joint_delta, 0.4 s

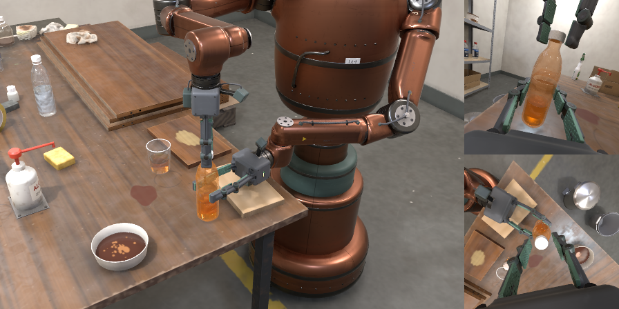R joints 82 53 -62 82 89 -97 123, 701 -270 205, 0 0 -100, 98 21 0, 53. L joints 51 4 -58 75 137 33 83, 698 -269 90, 82 -57 0, -57 -82 0, 54. Torso joints 367. Camera 1652 -14 857, -81 -17 -56, -21 98 2

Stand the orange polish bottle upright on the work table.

R521503510494513476499524 L500500500500500500500491
